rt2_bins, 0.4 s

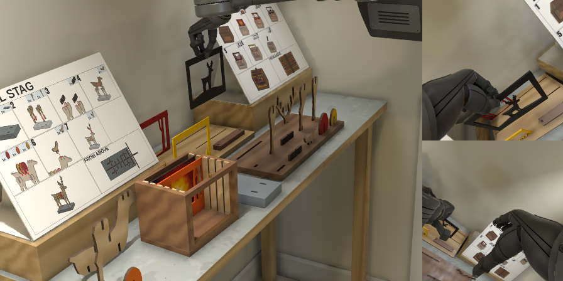R 474 -26 519, 0 0 -100, 100 0 0, 81, tips 13 -10 103, 18 89 104, 3 89 105, -11 90 102, -24 88 86. L 560 114 296, 4 0 -100, -100 -4 -4, 0, tips 12 -34 104, 19 -43 105, 5 -44 104, -8 -36 48, -18 -35 42. Base. Camera -469 1533 763, 54 -75 -38, -82 -57 -5

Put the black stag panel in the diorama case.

0 128 128 128 128 128 128 0 128 128 128 128 128 128 128 128 128 128 128 128 128 128 128 103 174 129 127 123 125 255 128 128 128 128 128 128 128 128 128 128 128 128 128 128 128 128 128 128
